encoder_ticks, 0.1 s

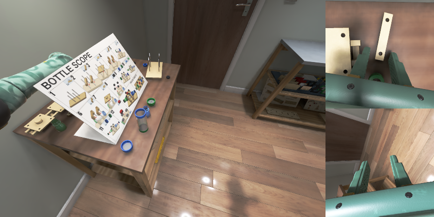R joints -20 51 66 129 90 -92 98, 417 -562 944, 74 -21 -64, -66 -41 -63, 38. L joints 92 40 -78 46 83 -90 -81, 696 506 788, 20 39 -90, 89 -45 0, 36. Torso joints 188. Base. Head 3 48. Camera 215 4 1218, 67 3 -74, 5 -100 0
1823,2626,2798,3512,3070,996,3158,38,3092,2508,1156,2573,2988,1022,1132,36,188,0,0,2048,2082,2591

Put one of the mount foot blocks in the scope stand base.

1823,2626,2798,3512,3070,996,3157,38,3084,2495,1157,2542,2976,1049,1109,36,188,0,0,2048,2082,2591
